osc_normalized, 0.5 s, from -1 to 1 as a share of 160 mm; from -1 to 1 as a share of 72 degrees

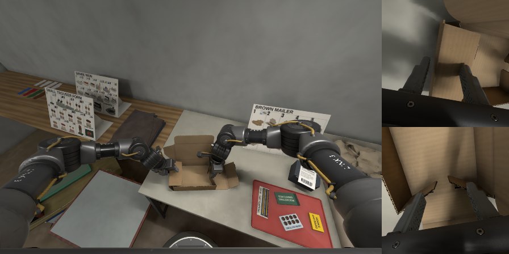R 479 -112 878, 2 11 -99, 100 7 2, 64. L 478 103 871, 16 -34 -93, -1 -94 34, 47. Base. Head 0 48. Camera 126 0 1620, 67 0 -74, 0 -100 0

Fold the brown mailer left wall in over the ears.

[0.014, 0.004, 0.018, 0.002, -0.004, -0.001, -0.17, 0.032, -0.053, 0.065, 0.049, -0.113, 0.011, 0.63, 0.000, 0.000, 0.001, 0.000, 0.000]
